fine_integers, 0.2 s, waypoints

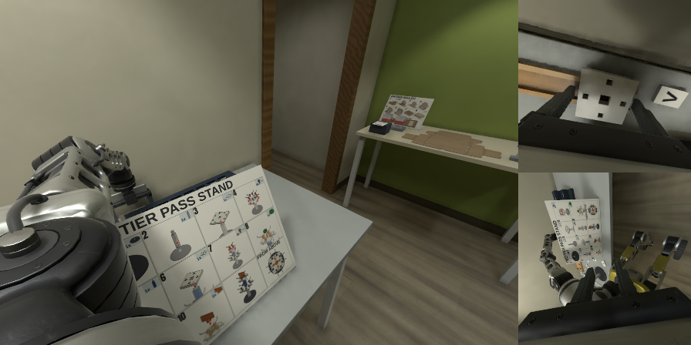R 304 -107 1132, -17 68 -71, 18 -68 -71, 36. L 151 774 788, 0 0 -100, 100 3 0, 102. Base. Head 48 29. Camera 100 68 1274, 58 65 -49, 74 -67 0
30397,-10739,113172,-23414,-2984,1189,3589,15088,77441,78814,21903,22514,38,10152,0,0,0,8394,5070

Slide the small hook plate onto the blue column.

30415,-10737,113164,-23397,-2973,1176,3589,15107,77430,78816,21899,22512,34,10152,1,1,0,8394,5070
